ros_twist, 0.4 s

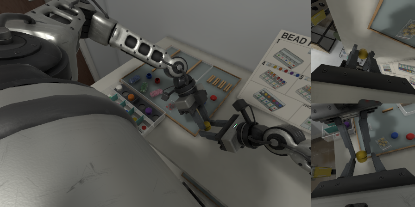R 379 127 883, -6 71 -71, 100 8 0, 48. L 376 147 902, 7 -70 -71, 97 22 -12, 27. Base. Head 50 53. Camera 88 57 1341, 39 46 -80, 77 -64 0

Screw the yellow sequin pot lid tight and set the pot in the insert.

right_twist: {linear: {x: 0.001, y: -0.002, z: -0.001}, angular: {x: 0.00, y: 0.00, z: 0.00}}
right_gripper: {position: 0.017}
left_twist: {linear: {x: 0.000, y: 0.000, z: 0.000}, angular: {x: 0.00, y: 0.00, z: 0.00}}
left_gripper: {position: 0.000}
cmd_vel: {linear: {x: 0.000, y: 0.000}, angular: {z: 0.000}}
head: {pan: 0.00, tilt: 0.00}
